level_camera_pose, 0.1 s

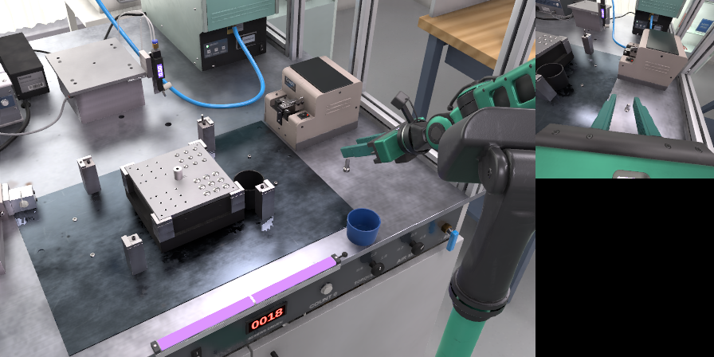R 204 786 1013, -51 61 61, 76 0 64, 40. Camera 878, 1 66 75, 100 -1 0
R551697503449561561576500564040

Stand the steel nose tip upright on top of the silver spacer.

R554699505451561562578500562040
